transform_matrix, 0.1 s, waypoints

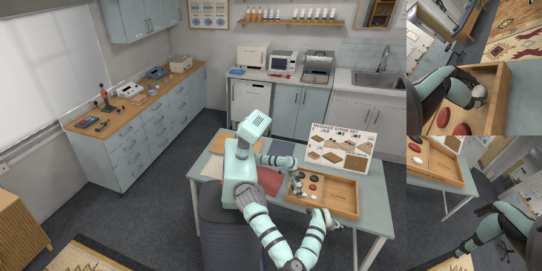R 453 -214 188, 0 0 -100, 94 35 0, 81, tips 13 -10 103, 18 89 104, 3 89 105. L 398 180 42, 0 0 -100, -52 86 0, 26, tips 13 -19 104, 19 -57 106, 4 -58 105. Base. Camera -28 -966 1296, -11 81 -57, 99 9 -6
right matrix: -0.346 0.938 0.001 0.453 0.938 0.346 -0.001 -0.214 -0.001 0.001 -1.000 0.188; gripper: 0.081; thumb: 0.013 -0.010 0.103; index: 0.018 0.089 0.104; middle: 0.003 0.089 0.105
left matrix: -0.855 -0.518 -0.003 0.398 -0.518 0.855 -0.001 0.180 0.003 0.000 -1.000 0.042; gripper: 0.026; thumb: 0.013 -0.019 0.104; index: 0.019 -0.057 0.106; middle: 0.004 -0.058 0.105
base: 0.000 0.000 0.000

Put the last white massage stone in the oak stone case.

right matrix: -0.345 0.939 -0.002 0.453 0.939 0.345 -0.003 -0.214 -0.003 -0.003 -1.000 0.190; gripper: 0.068; thumb: 0.013 -0.001 0.105; index: 0.018 0.081 0.105; middle: 0.003 0.081 0.105
left matrix: -0.852 -0.524 -0.005 0.398 -0.524 0.852 0.000 0.180 0.004 0.003 -1.000 0.042; gripper: 0.025; index: 0.018 -0.058 0.106
base: 0.001 0.000 0.000
